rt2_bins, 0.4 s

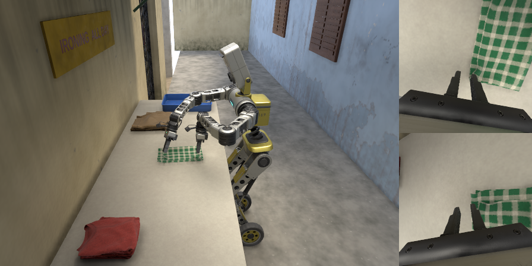R 552 189 85, 35 40 -85, 21 -91 -35, 24. L 352 211 88, 16 11 -98, -5 -99 -12, 24. Base. Camera 467 1630 923, -8 -89 -45, -100 9 -1

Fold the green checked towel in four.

0 111 82 132 113 119 173 190 125 128 130 124 123 81 191 128 128 128
